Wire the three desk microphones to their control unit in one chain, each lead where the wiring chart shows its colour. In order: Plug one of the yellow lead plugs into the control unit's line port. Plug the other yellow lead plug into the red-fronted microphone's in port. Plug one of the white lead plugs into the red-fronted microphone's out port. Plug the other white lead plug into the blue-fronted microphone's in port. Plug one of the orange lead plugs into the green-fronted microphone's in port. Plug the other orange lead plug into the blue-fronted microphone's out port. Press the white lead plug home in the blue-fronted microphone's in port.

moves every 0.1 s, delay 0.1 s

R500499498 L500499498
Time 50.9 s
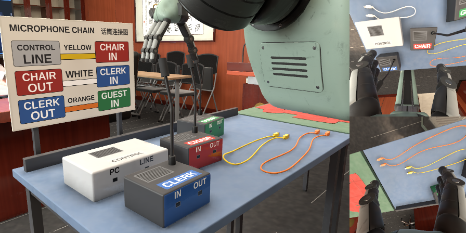C513 R613517532500600500418500443126t500425645i523574647m500574647r477574647e658426474 L495504468500600500582500557126t500576645i523426647m500426647r477426647e465418399

hold
R501499499
R502498500501500501500
R503498500501501502500
R505498501501501502500
R506498502502501503500
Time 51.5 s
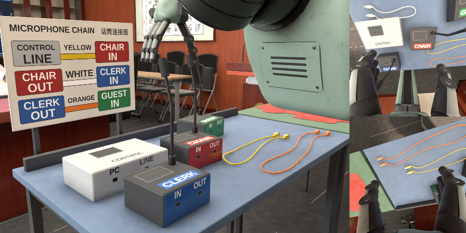C513 R614516532499600501417499444126t500425645i523574647m500574647r477574647e660427474 L495504468500600500582500557126t500576645i523426647m500426647r477426647e465418399

R506498502502502504500
R507499502502502504500e510506495
R508500503502502504500e510505494
R508500503503502505500e513509494
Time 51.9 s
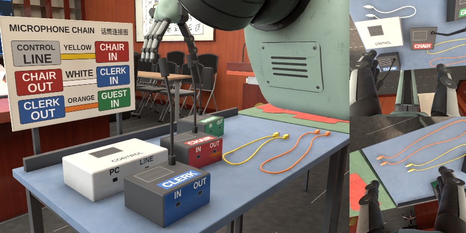C513 R617516534493600503416496446126t500425645i523574647m500574647r477574647e664430471 L495504468500600500582500557126t500576645i523426647m500426647r477426647e465419399

R508501503503502506500e516514494
R507502503503501507500e515515494
R505503504503501508500
R503504504503501508500
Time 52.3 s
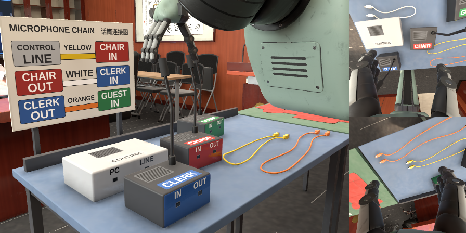C513 R620517536484598508415491448126t500425645i523574647m500574647r477574647e671435468 L495504468500600500582500557126t500576645i523426647m500426647r477426647e465419399

R501505504503501508500
R499506505503500508500e513524499
R495507505503499508500e513527500
R491509506504499509500e511528501
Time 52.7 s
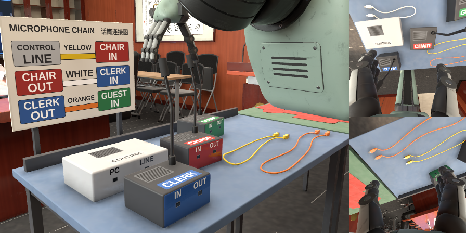C513 R620520539472595512417482448126t500425645i523574647m500574647r477574647e678444466 L495504468500600500582500557126t500576645i523426647m500426647r477426647e465419399

R488508506504498509500e509528502
R483507506504497509500e506529505
R478507506504496509500e503531508
R474506506504496509500e499528510
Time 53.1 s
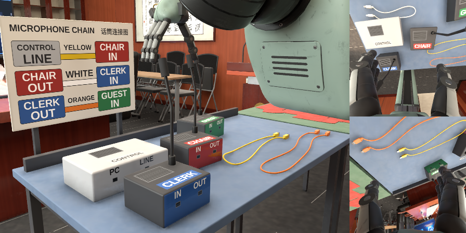C513 R615523542459590516421474444126t500425645i523574647m500574647r477574647e682456466 L495504468500600500582500557126t500576645i523426647m500426647r477426647e464418399

R470504507504495509500e497528512
R465501507505494508500e494527515
R462498507506493508500e491524517
R459496506506492507500e489522517
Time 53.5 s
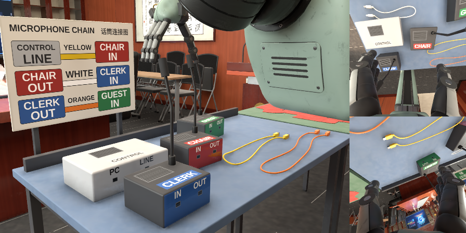C513 R602526546447583518430468436126t500425645i523574647m500574647r477574647e681468471 L495504468500600500582500557126t500576645i523426647m500426647r477426647e465419399

R457492506507492507500e486518519
R455491504507492506500e484515520 Le501500501
R455486504508492505500e482511519
R450481503510490505500e479508523
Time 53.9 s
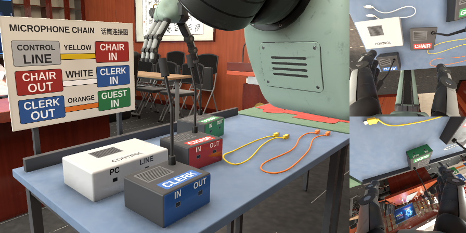C513 R584524549437576518441468426126t500425645i523574647m500574647r477574647e676475478 L495504468500600500582500557126t500576645i523426647m500426647r477426647e465418399

R451480501510490503500e476502523 Le501500503
R455479500509491502500e478497521
R457476500510491502500e478495520
R459475498511491501500e477492517
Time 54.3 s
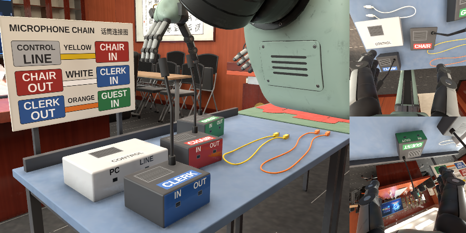C513 R563515551431570518454477414126t500425645i523574647m500574647r477574647e667476487 L495504468500600500582500557126t500576645i523426647m500426647r477426647e465418399

R462473497511492501500e479488515
R464472497511493500500e479485514
R467473496511493499500e477485513
R469473496511493499500e479484511
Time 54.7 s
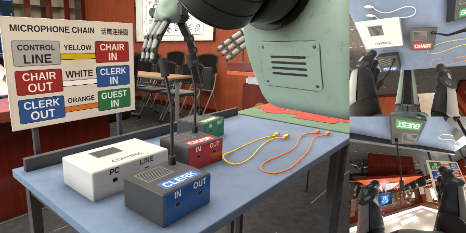C513 R546504551428566520465491407126t500425645i523574647m500574647r477574647e658471494 L495504468500600500582500557126t500576645i523426647m500426647r477426647e465418399

R473473496511494499500e481480508
R476473495511495499500e483479506
R479474495511496498500e484481505
R481476496510496498500e484481504
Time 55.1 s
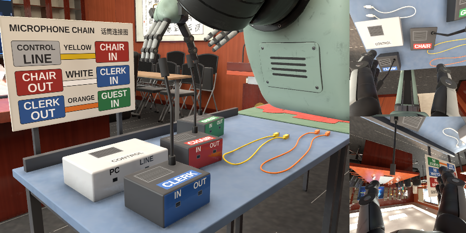C513 R533493551427564524474507404126t500425645i523574647m500574647r477574647e650463498 L495504468500600500582500557126t500576645i523426647m500426647r477426647e465418399

R483477496509496498500e487480502
R486479497509497498500e488482501
R489481497508498498500e490484500
R491483497507498499500e491485499
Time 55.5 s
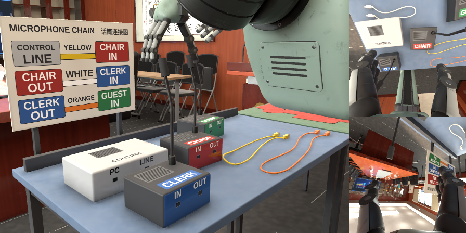C513 R526483550428563529480522404126t500425645i523574647m500574647r477574647e645455499 L495504468500600500582500557126t500576645i523426647m500426647r477426647e465418399

R492484497507499499500e492487499
R494486497506499499500e493489499
R495489497504499499500e494492500
R497492498503499499500e495493500
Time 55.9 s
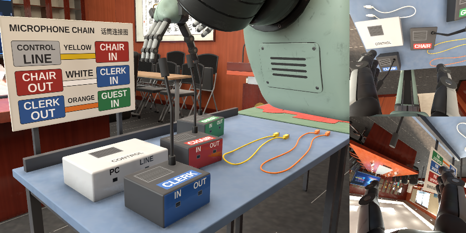C513 R523477549428561534483532407126t500425645i523574647m500574647r477574647e642449498 L495504468500600500582500557126t500576645i523426647m500426647r477426647e465418399

R498494498502500499500
hold
R499498498501500500500
hold
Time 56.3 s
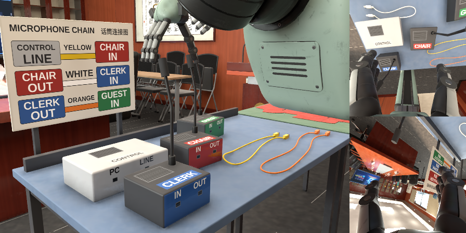C513 R522474549429561535484534408126t500425645i523574647m500574647r477574647e641447498 L495504468500600500582500557126t500576645i523426647m500426647r477426647e465418399

hold
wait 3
R499498497
hold
R500498497
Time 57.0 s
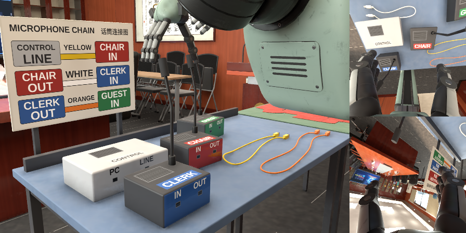C513 R521474549429561535484535408126t500425645i523574647m500574647r477574647e641447498 L495504468500600500582500557126t500576645i523426647m500426647r477426647e465418399

hold
hold
L500500499
L500500502 B498500502
L500499505500501500500 B496500505
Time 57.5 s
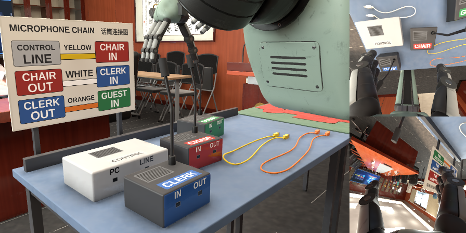C513 R522474549429561535484535408126t500425645i523574647m500574647r477574647e641447498 L495504468500600500582500557126t500576645i523426647m500426647r477426647e465418400

L501499507500502500500 B494499508
L502499509501502500500 B492499510
L502499514501503500500 B489499512
L502499516500503500500 B487499515
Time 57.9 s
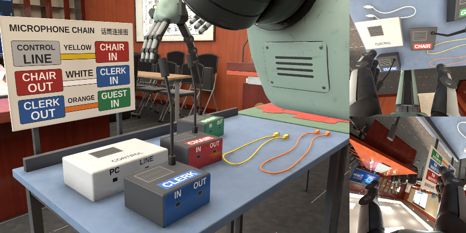C513 R519474546428561534486535407126t500425645i523574647m500574647r477574647e640447497 L495504468500600500582500557126t500576645i523426647m500426647r477426647e468419398

L502499518500503500500 B486498517
L503499519501504500500 B486498518
L503499520501504500500 B485498518
L502500521500504500500 B485498518
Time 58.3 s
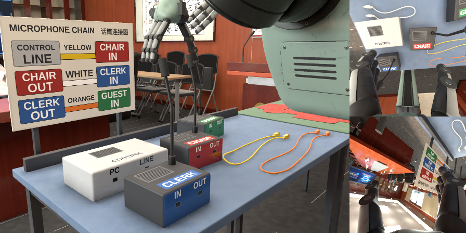C513 R515474539426561530490535407126t500425645i523574647m500574647r477574647e638447496 L495504468500600500583500556126t500576645i523426647m500426647r477426647e477419395

L502500519500504500500 B485498518
L503499519501503500500 B486499517
L502499517501503500500 B486499516
L502499515500503500500 B488499515
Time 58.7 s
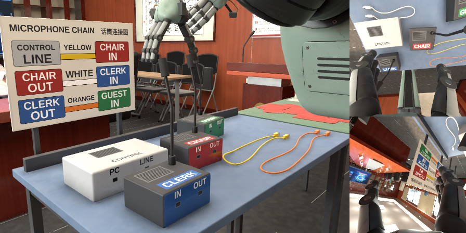C513 R511474531425561526496535406126t500425645i523574647m500574647r477574647e635447494 L495504469500600500583500556126t500576645i523426647m500426647r477426647e487421393

L502500513500503500500 B489499513
L502500511 B492499510
L501500508 B494499508
L500499504501501500500 B496499505
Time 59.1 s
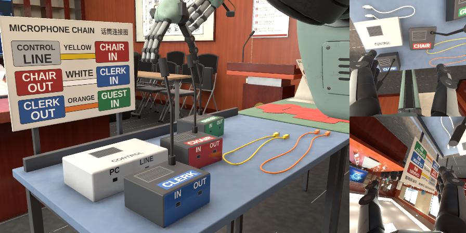C513 R507474524424561523499535406126t500425645i523574647m500574647r477574647e634447493 L495504469500600499583500556126t500576645i523426647m500426647r477426647e495423392

hold
L500499498
hold
hold
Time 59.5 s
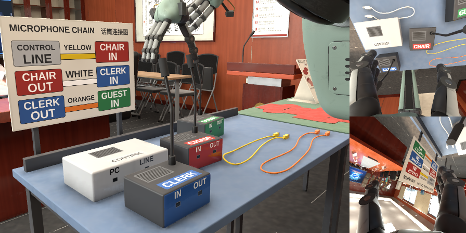C513 R507474523424561523500535406126t500425645i523574647m500574647r477574647e633447493 L495504469500600500583500556126t500576645i523426647m500426647r477426647e497424391

R496502493500499500500t500503500i500497500m500497500r500497500 L497500493500497499500
R491505486499498500500t500505500i500495500m500495500r500495500 L492500487500493499500
R485508478498498501500 L487501482501490498500
R481510473498498501500t500504500i500496500m500496500r500496500 L483501478501487497500
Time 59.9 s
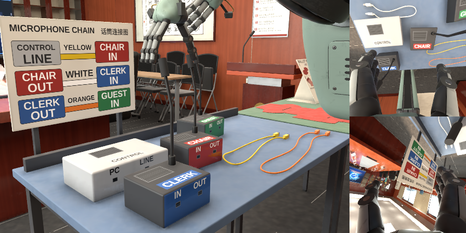C513 R505476521423561521501534406125t500428645i523570647m500570647r477570647e632447493 L494504467501600500580499560126t500576645i523426647m500426647r477426647e494423389

R476514470497500501500t500503500i500496500m500496500r500496500 L480500474501485497500
R472517469496502501500t500503500i500496500m500496500r500496500 L480499472500483497500e477497475
R472522472496502501500t500503500i500496500m500496500r500496500 L480499472500483496500e479497474
R474523477497501501500t500503500i500496500m500496500r500496500 L480500473500483496500
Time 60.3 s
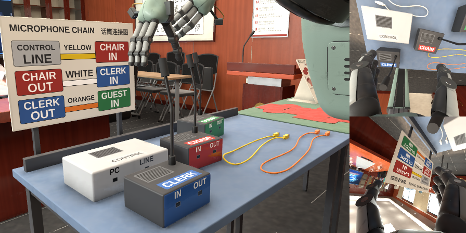C513 R495482509423561518501530405115t500432645i523565647m500565647r477565647e625448495 L486505457505600502565495576126t500576645i523426647m500426647r477426647e482423379

R480520484497500501500t500503499i500496499m500496499r500496499e480504502 L480502472501483496500
R485515489t500503499i500496499m500496499r500496499 L479502470501482496500
R492507493499500501500t500503500i500496500m500496500r500496500 L480502471500483496500
Rt500504500i500495500m500495500r500495500 L480502472500484497500
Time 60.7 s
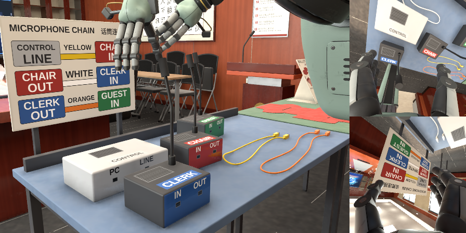C513 R485491502422560516500526403106t500436645i523559646m500559646r477559646e616449496 L477505445510599505542491590126t500576645i523426647m500426647r477426647e470424365

Rt500504500i500494500m500494500r500494500 L480503472500483497500
Rt500504500i500495500m500495500r500495500 L481503473500483497500
Rt500504500i500495500m500495500r500495500 L484505473500483496500
Rt500504500i500495500m500495500r500495500 L490510473501483496500
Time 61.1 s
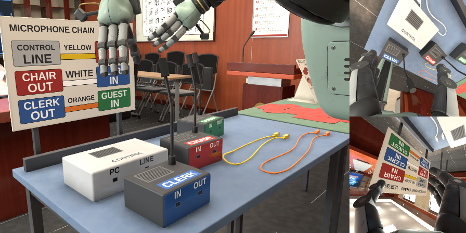C513 R485492502422560516499525403097t500439645i523554646m500554646r477554646e616450496 L469507435513599508520489597126t500576645i523426647m500426647r477426647e462428352

Rt500504500i500495500m500495500r500495500 L501521474500483496500
Rt500505500i500495500m500495500r500495500 L510532474499483496500e485521475
Rt500505500i500495500m500495500r500495500 L516536475500484496500
Rt500505500i500495500m500495500r500495500 L518537475500484496500
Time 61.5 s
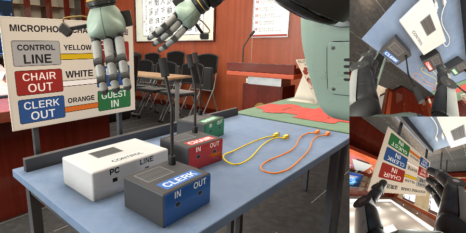C513 R484492502422560516499525403086t500444645i523548646m500548646r477548646e616450496 L467516423517598513491489599126t500576645i523426647m500426647r477426647e454436339

Rt500505500i500495500m500495500r500495500 L519536477499483496500
Rt500505500i500495500m500495500r500495500 L520535482499483496500
Rt500505500i500495500m500495500r500495500 L522535490499483496500
Rt500505500i500495500m500495500r500495500 L523535496498483497500
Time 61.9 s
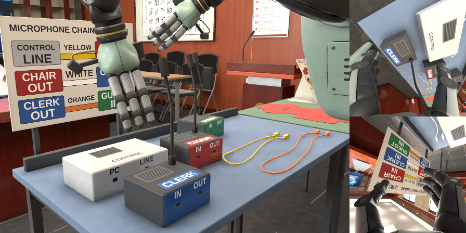C513 R484491502422560516499525403075t500449645i523542646m500542646r477542646e616450496 L475532414519597516465491593126t500576645i523426647m500426647r477426647e449447329

Rt500505500i500495500m500495500r500495500 L524534501498484497500
Rt500505500i500495500m500495500r500495500 L524534503498484497500
Rt500505500i500495500m500495500r500495500 L522531503497484498500
Rt500505500i500495500m500495500r500495500 L520528502498486498500
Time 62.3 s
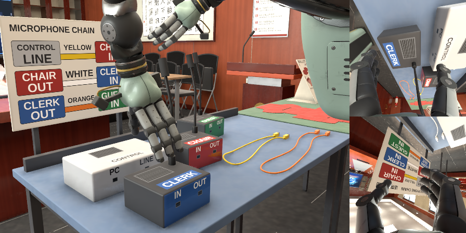C513 R484492502422560516499525403064t500455645i523536646m500536646r477536646e616450496 L485547414519596518443496582126t500576645i523426647m500426647r477426647e447456334

Rt500505500i500495500m500495500r500495500 L515521501499490499500
Rt500505500i500495500m500495500r500495500 L511515500499492499500
Rt500505500i500495500m500495500r500495500 L506507500
Rt500505500i500495500m500495500r500495500
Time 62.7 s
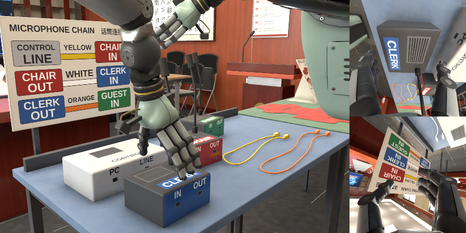C513 R484492502422560516499525403053t500460645i523531647m500531647r477531647e616450496 L491557414518597518429500571126t500576645i523426647m500426647r477426647e446461340

Rt500505500i500495500m500495500r500495500 L501499499500500500500
Rt500505500i500495500m500495500r500495500
Rt500505500i500495500m500495500r500495500
Rt500505500i500495500m500495500r500495500 L500499500
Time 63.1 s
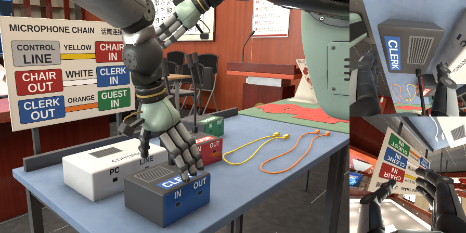C513 R484491502422560516499525403043t500464645i523525646m500525646r477525646e616450496 L492558414518597518429500570126t500576645i523426647m500426647r477426647e446462340

Rt500506500i500495500m500495500r500495500
Rt500506500i500495500m500495500r500495500
R501499499t500506500i500495500m500495500r500495500 L501499499
R502499499t500506500i500495500m500495500r500495500
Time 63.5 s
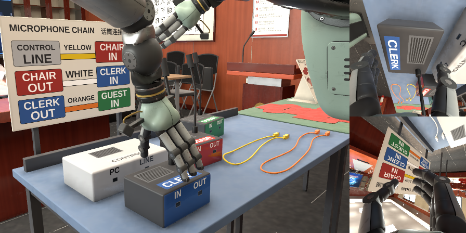C513 R484492502422560516499525403030t500471645i523519646m500519646r477519646e616450496 L492558415518597518429500570126t500576645i523426647m500426647r477426647e446462340

Rt500506500i500495500m500495500r500495500
R501499500t500506500i500495500m500495500r500495500
Rt500506500i500495500m500495500r500495500
Rt500506500i500497500m500497500r500497500
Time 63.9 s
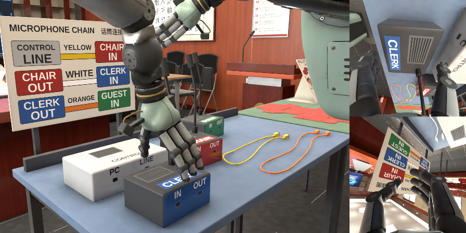C513 R485491502422560516499525403017t500478645i523513647m500513647r477513647e616450496 L492558415518597518429500570126t500576645i523426647m500426647r477426647e446462340

Rt500506500
Rt500506500
Rt500506500
Rt500503498i500498499m500498499r500498499 Lt500505498i500495498m500495498r500495498
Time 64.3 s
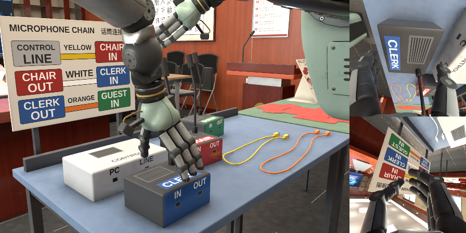C513 R485492502422560516499525403009t500483645i523510647m500510647r477510647e616450496 L492558415518597518429500570126t500576645i523426647m500426647r477426647e446462340

Rt500503498 Lt500514492i500486493m500486493r500486493
Rt500502499 Lt500522484i500479487m500479487r500479487
Ri500499500m500499500r500499500 Lt500521484i500480487m500480487r500480487
Lt500516486i500484488m500484488r500484488
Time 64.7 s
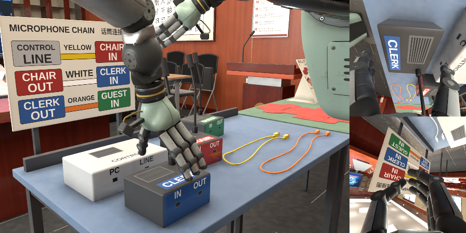C513 R485492502422560516499525403003t500488644i523509646m500509646r477509646e616450496 L492558415518597518429500570126t500587639i523414640m500414640r477414640e446462340

hold
hold
hold
Rt500499501i500502501m500502501r500502501 L502507500t500498502i500502501m500502501r500502501
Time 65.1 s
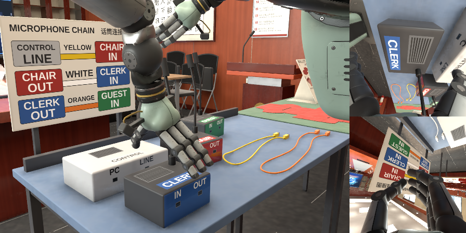C513 R485492502422560516499525403001t500489644i523508646m500508646r477508646e616450496 L492558414518597518429500570126t500601626i523398629m500398629r477398629e446462340

L504516502t500494506i500506504m500506504r500506504
L504522503t500490508i500509505m500509505r500509505
L502524502t500494506i500511507m500511507r500511507
L501521500t500494505i500505503m500505503r500505503e500511507
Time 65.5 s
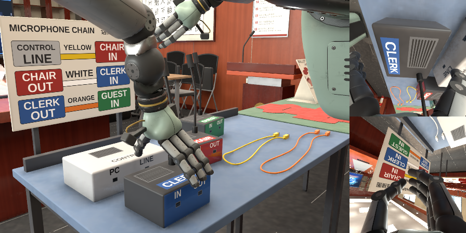C513 R485492502422560516499525403004t500488645i523510647m500510647r477510647e616450496 L493564416518597518429500570126t500597630i523404632m500404632r477404632e446465343

L501516499t500494504i500505503m500505503r500505503e500508505
L501509498t500494504i500502501m500502501r500502501e500506502
Lt500492505i500503502m500503502r500503502e500501501
Lt500501500i500499500m500499500r500499500
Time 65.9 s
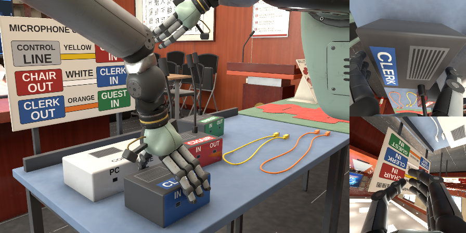C513 R485492502422560516499525403004t500488645i523510647m500510647r477510647e616450496 L493572416518597518429500570126t500590635i523411637m500411637r477411637e446469345

Lt500496502i500503502m500503502r500503502
Lt500500501i500501501m500501501r500501501
Lt500496503i500505503m500505503r500505503
Lt500493505i500507505m500507505r500507505
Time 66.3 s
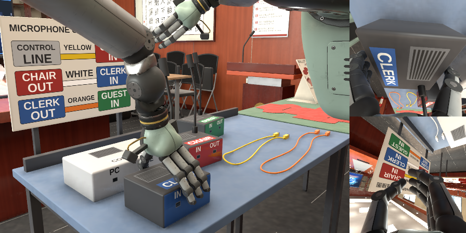C513 R485492502422560516499525403004t500488645i523510647m500510647r477510647e616450496 L493572416518597518429500570126t500587638i523413638m500413638r477413638e446469345

Lt500490506i500510506m500510506r500510506
Lt500498501i500511506m500511506r500511506
Li500512505m500512505r500512505
Li500498499m500510502r500510502
